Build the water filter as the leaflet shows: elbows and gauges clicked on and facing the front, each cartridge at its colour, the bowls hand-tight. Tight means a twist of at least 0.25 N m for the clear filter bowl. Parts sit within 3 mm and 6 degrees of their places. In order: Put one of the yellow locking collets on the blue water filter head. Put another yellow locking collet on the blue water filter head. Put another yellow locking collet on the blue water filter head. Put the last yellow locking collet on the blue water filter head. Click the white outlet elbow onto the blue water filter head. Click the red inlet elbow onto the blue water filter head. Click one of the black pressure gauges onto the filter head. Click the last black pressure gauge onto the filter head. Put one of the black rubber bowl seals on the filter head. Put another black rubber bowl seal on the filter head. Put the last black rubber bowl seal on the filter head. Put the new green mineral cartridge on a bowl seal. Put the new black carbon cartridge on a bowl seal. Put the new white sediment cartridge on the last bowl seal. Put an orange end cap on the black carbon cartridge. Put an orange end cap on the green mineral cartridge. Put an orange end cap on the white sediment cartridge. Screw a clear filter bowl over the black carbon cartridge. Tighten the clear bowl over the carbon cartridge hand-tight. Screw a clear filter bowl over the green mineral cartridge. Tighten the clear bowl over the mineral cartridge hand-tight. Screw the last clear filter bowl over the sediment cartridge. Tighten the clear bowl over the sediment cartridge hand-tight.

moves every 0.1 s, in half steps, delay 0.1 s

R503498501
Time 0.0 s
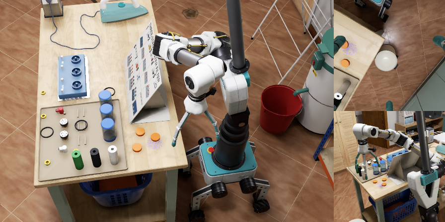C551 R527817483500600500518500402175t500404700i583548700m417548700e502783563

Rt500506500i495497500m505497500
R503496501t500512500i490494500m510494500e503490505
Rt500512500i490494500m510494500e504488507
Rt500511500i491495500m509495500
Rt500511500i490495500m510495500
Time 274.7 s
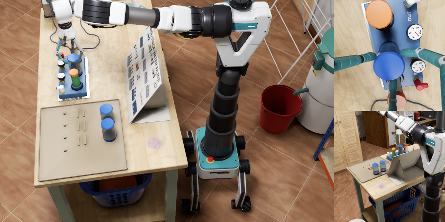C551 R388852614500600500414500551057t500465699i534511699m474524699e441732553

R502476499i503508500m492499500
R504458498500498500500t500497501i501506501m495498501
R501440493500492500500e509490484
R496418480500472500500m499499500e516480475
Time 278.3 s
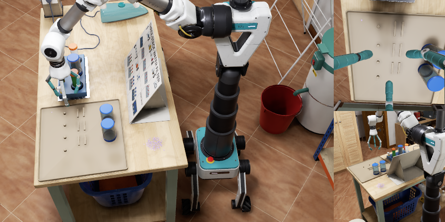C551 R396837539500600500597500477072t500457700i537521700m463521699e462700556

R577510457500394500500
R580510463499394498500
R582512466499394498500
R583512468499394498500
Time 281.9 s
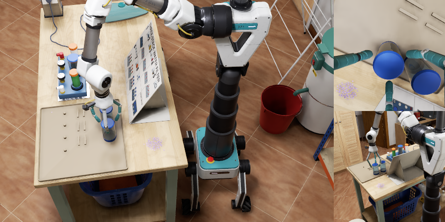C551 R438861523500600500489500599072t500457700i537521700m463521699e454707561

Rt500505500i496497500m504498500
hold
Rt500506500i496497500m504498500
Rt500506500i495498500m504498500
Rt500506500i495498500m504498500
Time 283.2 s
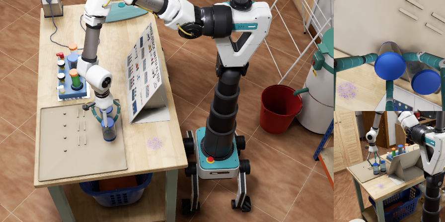C551 R438861523500600500489500599052t500469699i528517699m471517699e454707561

R504472503m522487494
R504458503
R504442503
R499418503500498500500
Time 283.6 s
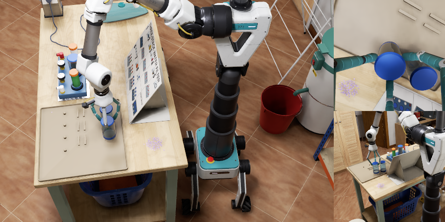C551 R438856523500600500489500599052t500469699i528517699m471518699e455704562

R494392505500494500500
R475376513500482500500e523462599
R449370527499464498500e496494642
R415382545500444500500e470530663
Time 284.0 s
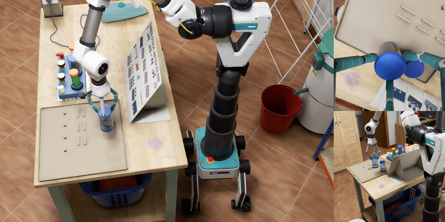C551 R436840523500600500483500599052t500469699i528517699m471518699e462696571

R388404566500428500500e462552651
R374432582503416501500i478488494m522486493
R372452597503408501500
R382466610503404501500
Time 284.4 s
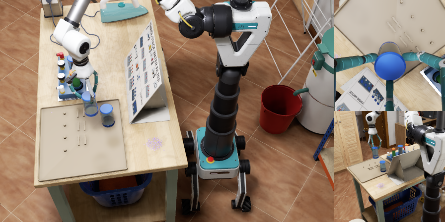C551 R418825533500600500446501584052t500469699i528517699m471517699e458701596

R392472625500402500500m521488494
R407476637500400500500
R421476646501400502500
R438480653501400502500m522487494e513552593
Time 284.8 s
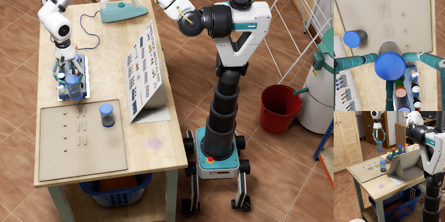C551 R400821553501600499411501545052t500469699i528517699m471518699e456711614

R454482658501402502500
R470490654503406501500
R482498643503414501500
R494508616503430501500e519564574
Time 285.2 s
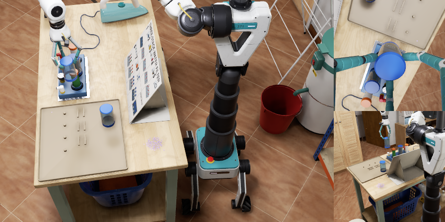C551 R393819578500600499400500493052t500469699i528517699m471518699e460718631

R499518584503448501500e509568561
R502524551500466500500e499562541
R501522527e491542518
R503518510
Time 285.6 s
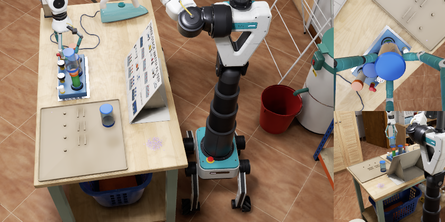C551 R392822592500600499406500465052t500469699i528517699m471518699e465727642

R503510501503498501500
R503506496
hold
hold
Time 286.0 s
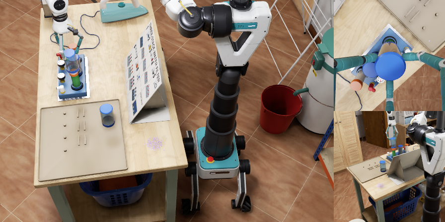C551 R392824593500600500407500463052t500469699i528517699m471518699e464729644

hold
hold
R504496498
hold
R504496495
hold
R503496494
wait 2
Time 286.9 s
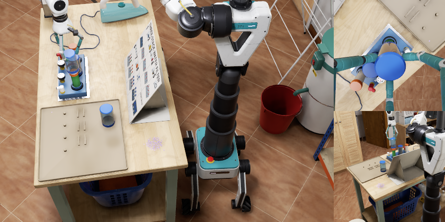C551 R392824592500600501407500463052t500469699i528517699m471518699e464729643

R504496498t500515497i477488494m523488493
hold
R505498497
R506502499498500501500
R508510498499500503500
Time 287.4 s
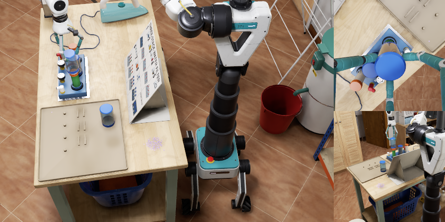C551 R392824592500600500407500463052t500469699i528517699m471518699e464729643

R508520498
R508534498
R505554497
R504572498
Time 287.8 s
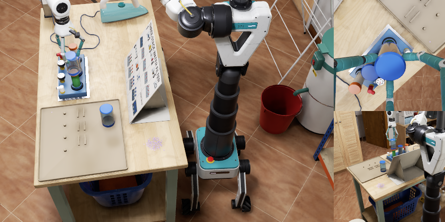C551 R393828592499600500407499463052t500469699i528517699m471518699e464730644

R502584499
R503586496
R503576496
R503562496
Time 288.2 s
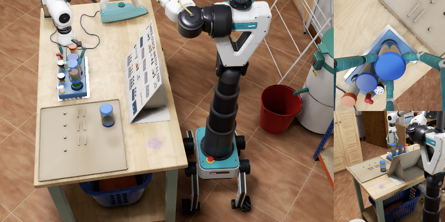C551 R393842592499600500407499463052t500469699i528517699m471518699e461735644

R504544498
R504528498498518501500
R504512498499562503500
R503504496501606502500
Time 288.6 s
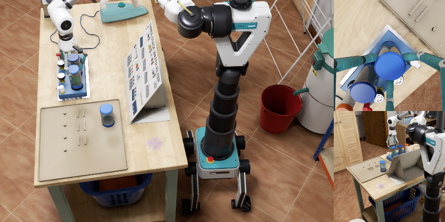C551 R393849592499600500405499467052t500469699i528517699m471518699e459739643

R502498495500636500500i477489494e481476467
R502498495500650500500
R500498496500654500500
R500498496500656500500
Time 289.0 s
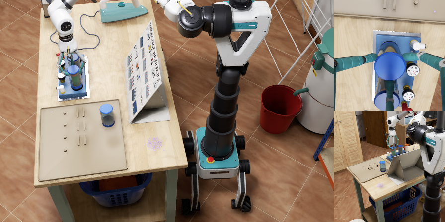C551 R392850592499600501408499538052t500469699i528517699m471518699e458734640

R498498496500656500500
R499498498500656500500
R499498498500654500500
R497498499501654502500
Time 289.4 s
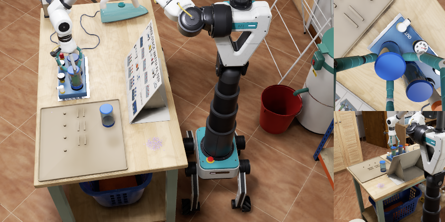C551 R392850592500600501468499595052t500469699i528517699m471518699e456727633

R498498501501656502500
R498498501500656500500
R501498502500656500500e486480451
R501498502500656500500
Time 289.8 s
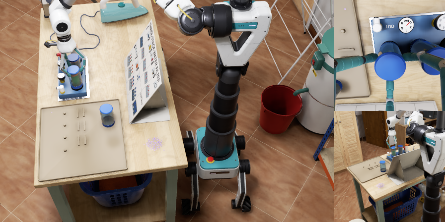C551 R392850592501600501551499586052t500469699i528518699m471518699e455721625

R501498502500654500500
R502498504500654500500
R504498503500656500500
R504498503500656500500t499514497i477490493m522487493
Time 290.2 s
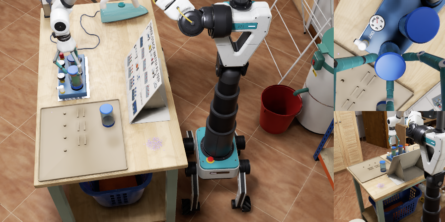C551 R392850592502600499598498518052t500469699i528518699m471518699e454716618

R505500502500656500500
R505498502500654500500
R505498502500654500500
R504498500500654500500
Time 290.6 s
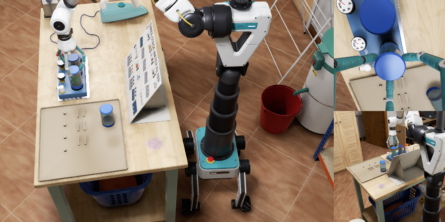C551 R392850593501600498578498437052t500469699i528518699m471518699e453710608

R506498499500656500500
R506498499500656500500
R505498497500656500500e486498426
R505498497500654500500
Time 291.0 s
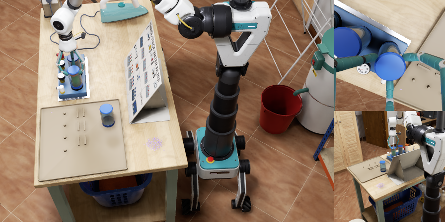C551 R392850593500600498503498400052t500469699i528518699m471518699e453707596

R505498497500654500500
R505498497500654500500
R504498495500656500500
R503498496500656500500
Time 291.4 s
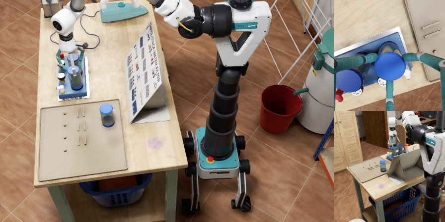C551 R393850592499600499426499432052t500469699i527518699m471518699e452706584

R503498496500654500500e487526414
R503498496500654500500t499514497i479489494m523488493
R501498497501654502500
R501498497501638502500
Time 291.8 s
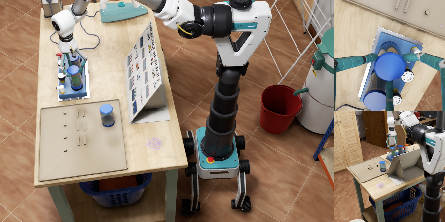C551 R393851592499600501401499512052t500469699i527518699m471518699e451707570

R501498497501594502500
hold
hold
hold
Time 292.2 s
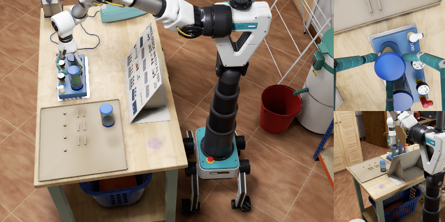C551 R392851592499600502419498559052t500469699i527518699m471518699e451711560

hold
R502500499t499512497i482490495m520490494
Rt500505499i492496498m509496498e490518494
Rt500499500i501500500m499500500e491520487
R503498501500492500500t500499500i501501500m499500500
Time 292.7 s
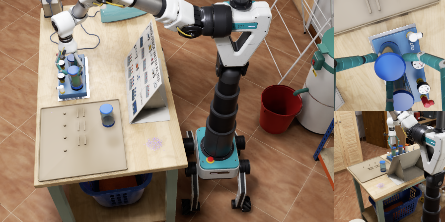C551 R392851592499600501420498559054t500469699i528518699m470518699e451711559

R501498502499454498500t500498500i502501500m499501500
R500498504498408496500t500498500i502501500m499501500
R501498506498370496500t500496500i504502500m498502500
R501498506499354498500i503501500
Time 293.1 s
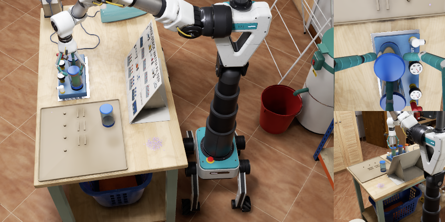C551 R392851592500600501406500534059t500466699i530520699m467519699e451711560

R502496504500348500500t500496500
R503496501500348500500i501499500m500499500
R503496501500346500500i501499500
R501496502500346500500
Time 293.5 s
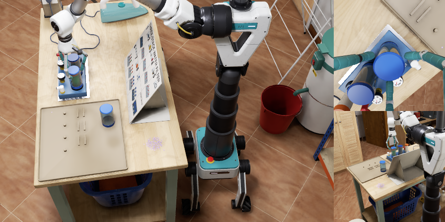C551 R392851592500600500412500453064t500462699i533520699m466520699e451708572

R503496501500346500500
R503498501500346500500i501500500
R503498501500346500500t500499501
R503498501500348500500
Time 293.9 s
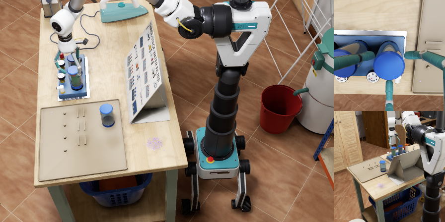C551 R392851592500600500478500403064t500461699i533519699m466520699e452706584

R502498499500348500500
R503496501500348500500
R503496501500346500500
R503498501500346500500
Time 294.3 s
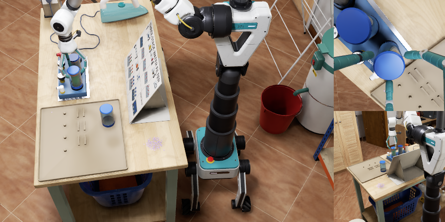C551 R392851592500600500558500419065t500460700i534519699m466520699e452707596

R503498501500346500500
R502498499500348500500
R502496499501348502500
R502496499500356500500
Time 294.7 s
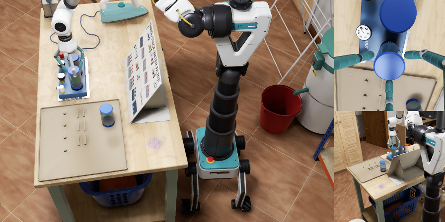C551 R392851592500600499600500491065t500460700i534519699m466520699e453710608

R503498501500394500500
R502498499500440500500
R502498499
hold
